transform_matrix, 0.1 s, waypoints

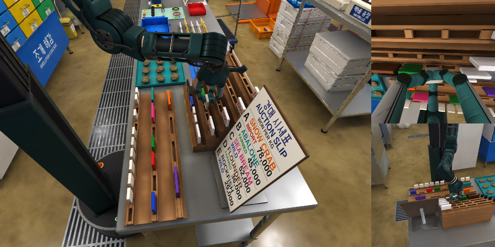R 437 -258 945, -2 10 -99, -80 -60 -5, 3, tips 0 -7 150, 6 3 151, -13 8 153. Base. Camera 115 -682 1411, 31 58 -75, 87 -49 -3
matrix: 0.605 -0.796 -0.022 0.437 -0.790 -0.604 0.104 -0.258 -0.096 -0.046 -0.994 0.945; gripper: 0.003; thumb: 0.000 -0.007 0.150; index: 0.006 0.003 0.151; middle: -0.013 0.008 0.153
base: 0.000 0.000 0.000

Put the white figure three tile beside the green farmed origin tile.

matrix: 0.605 -0.796 -0.021 0.437 -0.791 -0.604 0.099 -0.256 -0.091 -0.043 -0.995 0.943; gripper: 0.007; thumb: 0.000 0.007 0.142; index: -0.013 -0.008 0.136; middle: 0.012 -0.007 0.136
base: 0.000 0.000 -0.001
